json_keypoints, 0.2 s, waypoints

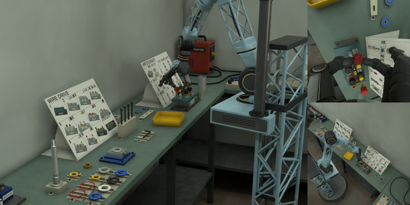R 576 -106 126, 21 0 -98, 98 1 21, 21, tips 0 -25 156, 30 94 176, 0 20 160, -30 95 176. Base. Camera -812 2098 809, 55 -78 -28, -82 -57 -1
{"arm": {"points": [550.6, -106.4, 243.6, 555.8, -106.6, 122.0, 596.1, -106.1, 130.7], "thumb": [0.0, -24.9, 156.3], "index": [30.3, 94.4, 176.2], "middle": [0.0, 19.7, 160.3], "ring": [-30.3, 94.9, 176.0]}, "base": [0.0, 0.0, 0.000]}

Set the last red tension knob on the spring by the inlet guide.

{"arm": {"points": [552.8, -100.7, 241.4, 565.7, -104.7, 121.5, 590.3, -111.4, 127.2], "thumb": [0.0, -17.1, 154.3], "index": [30.3, 94.8, 176.7], "middle": [0.0, 5.3, 151.7], "ring": [-30.3, 94.8, 176.1]}, "base": [0.0, -0.2, 0.000]}
